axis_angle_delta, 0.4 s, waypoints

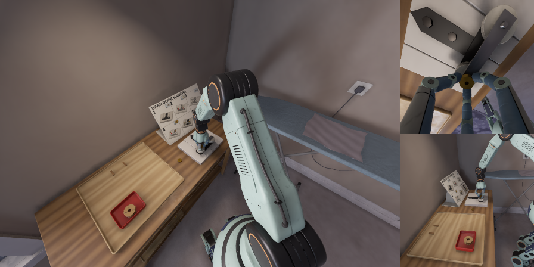R 505 -39 80, 0 0 -100, -91 -42 0, 23, tips 0 -20 146, 17 10 146, -17 10 146. Base. Camera 43 177 790, 60 -27 -75, -42 -91 0

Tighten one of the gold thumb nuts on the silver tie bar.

position: 0.0 0.0 0.0; rotation: -0.24 -0.02 0.97 0.2; gripper: 3.0; thumb: 0.0 -0.5 0.0; index: 0.5 0.2 0.0; middle: -0.4 0.2 0.0
base: 0.0 0.0 0.0
